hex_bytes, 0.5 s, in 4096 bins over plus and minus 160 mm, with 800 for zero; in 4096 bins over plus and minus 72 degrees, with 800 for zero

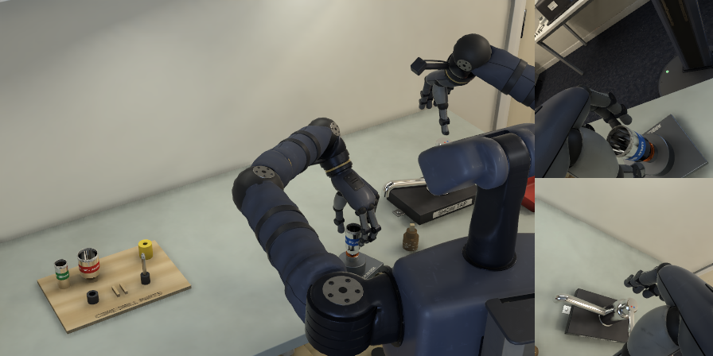R 352 930 1680, 0 100 0, -23 0 97, 96, tips 15 -12 123, 21 106 124, 4 106 125, -13 107 122, -28 104 102. L 173 1132 1533, 0 100 -2, -72 1 69, 46, tips 15 -16 125, 24 -77 125, 6 -77 125, -10 -40 61, -22 -40 56. Camera 2101, 0 54 84, 100 1 0

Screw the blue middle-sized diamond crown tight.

7FE8008008008008000008008008008008008008008008008008008008008008007F98048018067F322A8607FF7E98008008008008008008008027FC832800800800
